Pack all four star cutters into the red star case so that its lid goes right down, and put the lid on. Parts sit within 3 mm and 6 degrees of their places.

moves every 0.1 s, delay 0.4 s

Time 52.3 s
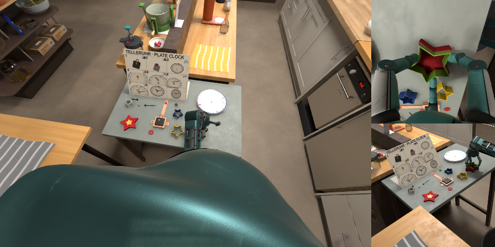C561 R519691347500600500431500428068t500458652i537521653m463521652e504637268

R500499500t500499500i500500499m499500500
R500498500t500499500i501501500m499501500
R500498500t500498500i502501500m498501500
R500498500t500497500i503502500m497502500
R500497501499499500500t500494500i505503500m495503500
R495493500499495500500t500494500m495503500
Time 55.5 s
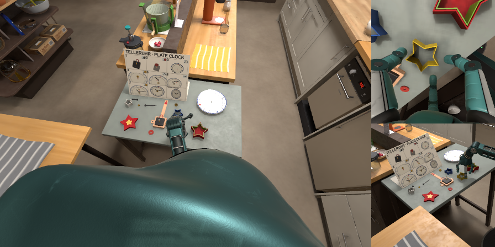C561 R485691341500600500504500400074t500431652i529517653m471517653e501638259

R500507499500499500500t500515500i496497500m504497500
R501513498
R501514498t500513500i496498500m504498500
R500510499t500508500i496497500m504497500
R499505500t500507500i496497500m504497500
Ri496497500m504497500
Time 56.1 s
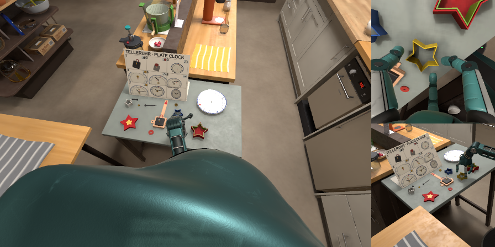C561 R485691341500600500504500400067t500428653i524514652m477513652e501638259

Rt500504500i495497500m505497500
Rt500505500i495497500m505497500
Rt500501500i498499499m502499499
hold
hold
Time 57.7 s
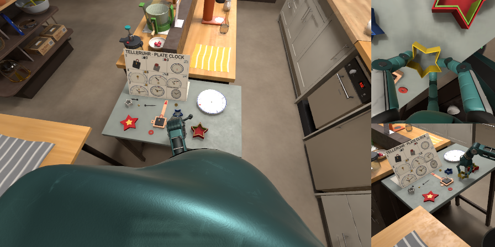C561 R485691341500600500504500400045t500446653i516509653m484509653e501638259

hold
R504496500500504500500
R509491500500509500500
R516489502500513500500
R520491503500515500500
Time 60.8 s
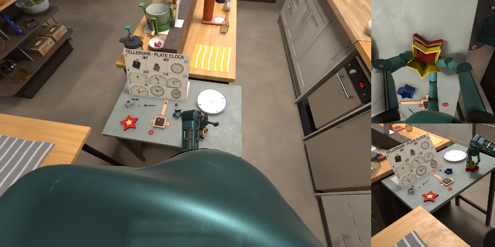C561 R515687345500600500430500429045t500446653i517510652m484509653e503637266

R501506502
R501504502
hold
hold
hold
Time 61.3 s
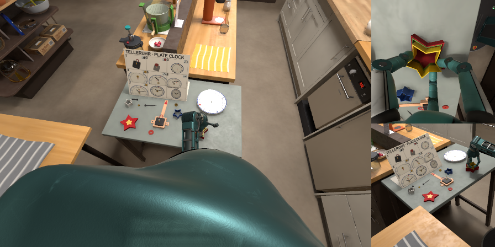C561 R515690344500600500430500429045t500446653i517510652m484509653e503637266

hold
Rt500501500i500499500m500499500
R500499500t500501500
Rt500499500i501501500m499501500
R500499500t500498500i502501500m498501500
R500498500t500497500i502501500m498501500
R499496501t500496500i503502500m497502500
R494487505500503500500t500491500i513507500m488507500
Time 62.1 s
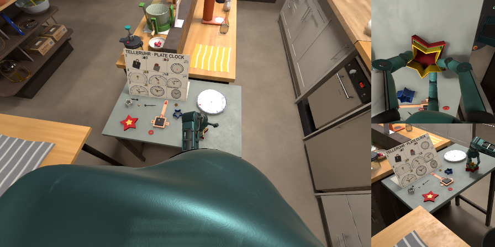C561 R516691345500600500430500429045t500446653i517510652m484509653e503637266

R487478512500507500500t500487500i522513500m479512500
R476475523500510500500t500483500i529517500m471517500
R467477532500512500500t500486500i524514500m475514500
R461483537499513500500t500493499
R459489537499513500500t500500499
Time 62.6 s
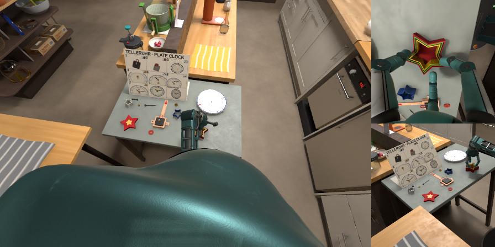C561 R515689346500600500429500430055t500441653i521512652m479512653e503637268

R460492536500513500500t500504500
R462492536500512500500t500505500
R466493534500511500500t500505500
R470494530500509500500t500505500
R477497523501507500500t500504500
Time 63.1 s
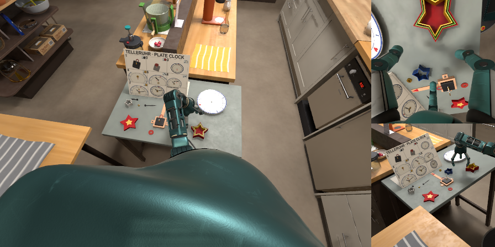C561 R496678363500600500414500448113t500424652i552530653m449530653e496629287

R485499515501505501500t500504500
R493501507t500504500
Rt500505500
R500500500500500500500t500505500
Rt500505500
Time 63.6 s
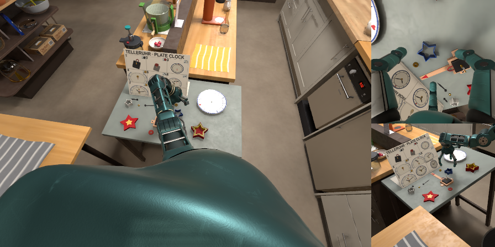C561 R481676378501600500407501464109t500432653i552530653m448530653e485611308

hold
hold
R500505499e500505500
R500513499e500513500
R500522499e500519501
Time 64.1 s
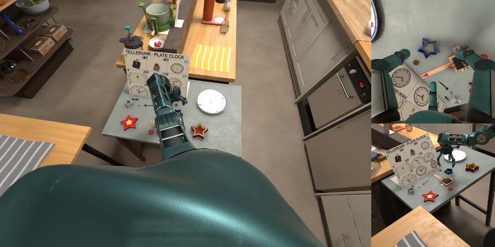C561 R479676379500600500406500465104t500439652i552530653m448530653e483608311

R500526500e500520502
R500524501e500519502
R500521501e500520501
R501517500e500522500
R501510500e500519499
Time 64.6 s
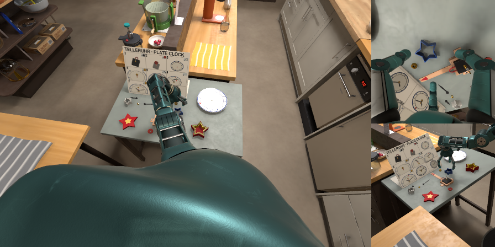C561 R479677379500600500406500465103t500440652i552530653m448530653e483607311

hold
R500499500
hold
hold
Rt500499500i496498500m503498500
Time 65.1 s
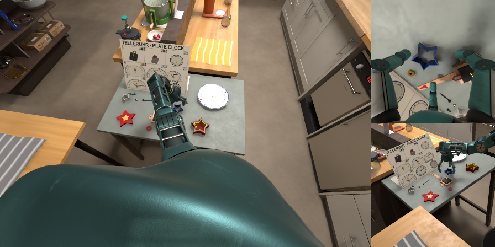C561 R480676379500600500406500465103t500440652i552530653m448530653e483607311

Ri483490500m517490500
Ri485491501m516491501
Ri486492501m514492501
Ri487493500m513492500
Ri487492499m513492499
Ri488493499m512493499
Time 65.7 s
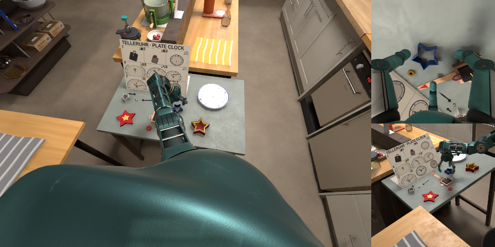C561 R480676379500600500406500465097t500439653i547527653m452528653e483608310

hold
hold
hold
hold
R500507499t500507500i495497500m505497500
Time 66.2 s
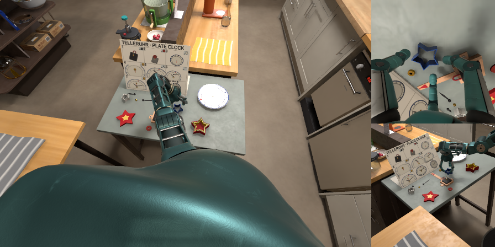C561 R480676379500600500406500465064t500439653i526515653m474515653e483608310

R501513499
R501513499t500507500m505497500
R501508500t500505500i495497500m505497500
R500504500t500505500i495497500m505497500
Rt500505500i495497500m505497500
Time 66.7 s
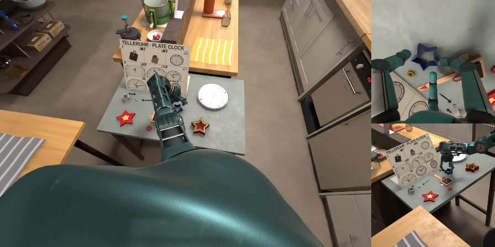C561 R480678379500600500406500465053t500442653i520512653m480512653e483608311

R500500500t500505500i495497500m505497500
Rt500505500i495497500m505497500
Rt500502500i498499499m503498499
Ri498499498m503498498
hold
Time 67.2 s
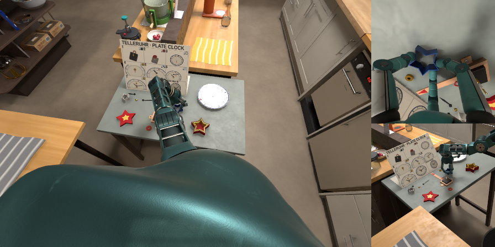C561 R480681379500600500406500465037t500450653i514508653m487508653e483607311

R500500500m502499498
R500495500
R500490500
R500483499
R500479499
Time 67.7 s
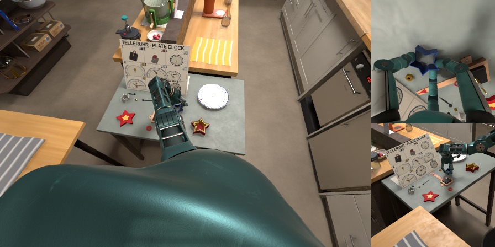C561 R480681379500600500406500465036t500451653i513508653m488507653e483607311

R500483500
R500491501
R500497501
hold
hold
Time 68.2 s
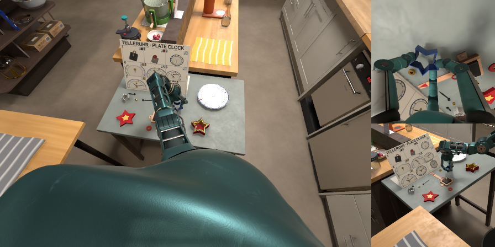C561 R480673379500600501406500465036t500451653i513508653m487507653e483609310

R507493493500497500500
R516487484500494500500
R528490473500490500500
R536496466500488500500
R542500461499487500500
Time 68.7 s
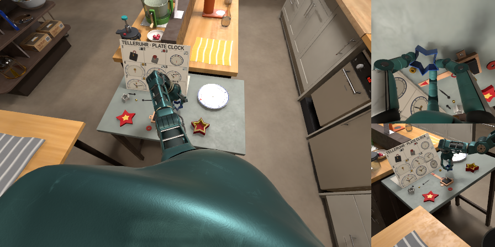C561 R480672379500600500406500465036t500451653i513508653m487507653e483609310

R544500460499487500500
R541500460500487500500
R538501462500487499500
R534503466499489499500
R529505473499491500500
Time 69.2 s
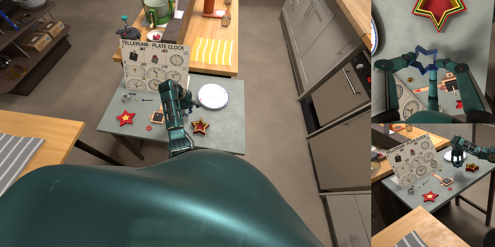C561 R496668364500600500415500447036t500451653i513508653m487507653e493625294

R520508482500493500500
R511510490500495500500
R504507496
hold
hold
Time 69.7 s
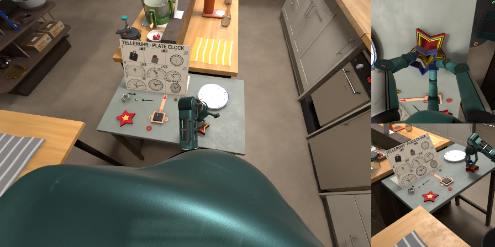C561 R514669347500600500427500432036t500451653i513508653m487507653e502635274

hold
hold
R499503500
R498505500
R499508500
R500508501
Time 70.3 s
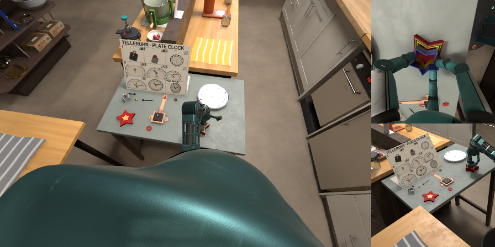C561 R516672345500600500429500429036t500451653i513508653m487507653e503636270

R500508500
R500506500
R500504500
hold
hold
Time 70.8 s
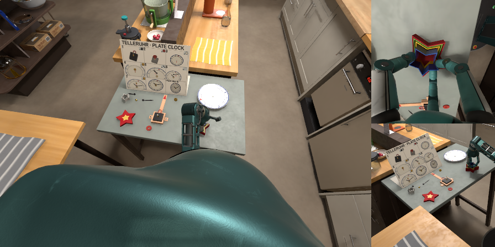C561 R516675345500600500429500429036t500451653i513508653m487507653e503636270

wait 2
R500500500t500501500i499499500m501499500
R500499500t500499500i499500500m501500500
Ri501501500m499501500
R500499500t500498500i502501500m498501500
R500498500t500498500i502501500
R500496499t500497500i503502500m497502500
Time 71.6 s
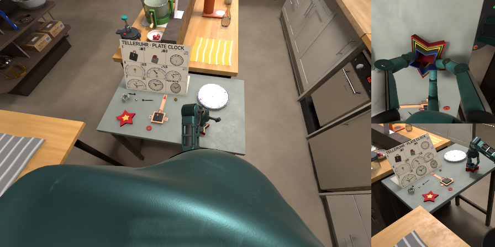C561 R516676345500600500429500429036t500451653i513508653m487507653e503636269

R499488499t500492500i512507500m488507500
R499480499t500487500i521512500m479512500
R499475499t500483500i528516500m472516500
R500476499t500486499i524514499m476514499
R500484500t500494500
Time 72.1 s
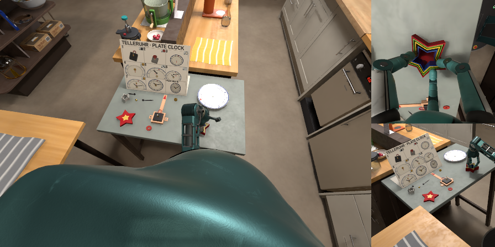C561 R515675345500600500429500429041t500448653i515509653m485509653e503636269

Rt500500499
Rt500503500
R500500500t500504500
Rt500504500 B500500501
Rt500505500 B500500507
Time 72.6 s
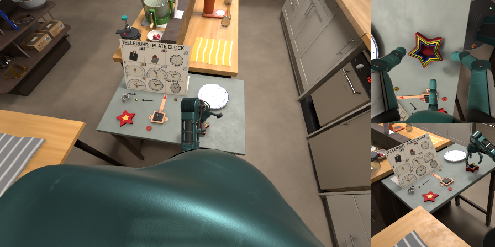C561 R515665345500600500429500429100t500429652i545526653m455526653e503635272

Rt500505500 B500500519
Rt500505500 B500500533
R499500500500499500500t500504500 B500500546
Rt500504500 B500500557
R499500500t500504500 B500500567
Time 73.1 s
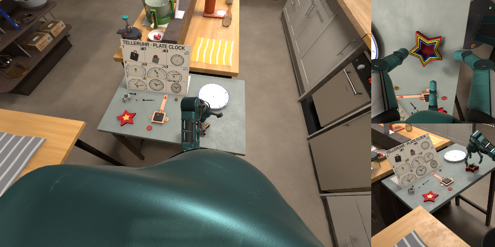C561 R515665345500600500429500429100t500436652i548528652m452527652e503635273

Rt500504500 B500500574
R499500500 B500500578
B500500580
B500500578
B500500575
